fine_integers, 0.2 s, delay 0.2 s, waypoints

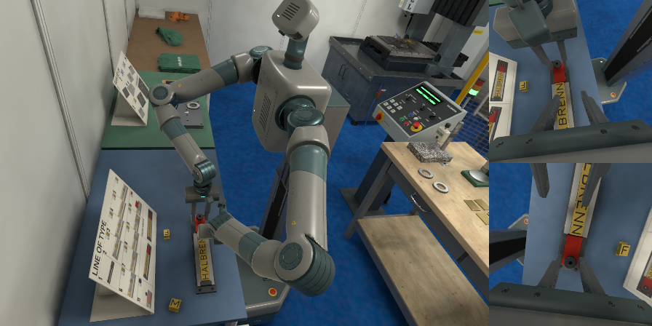R 351 119 892, 0 0 -100, 100 0 0, 42. L 324 250 941, -2 -50 -87, -100 5 0, 54. Camera 512 930 1910, -27 -72 -64, -96 24 14
35121,11900,89190,22166,22191,30,4174,32412,24954,94050,18745,-19695,5036,5434

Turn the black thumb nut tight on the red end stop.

35142,11844,89234,22234,22237,167,4174,32419,24941,94047,18743,-19699,5039,5434
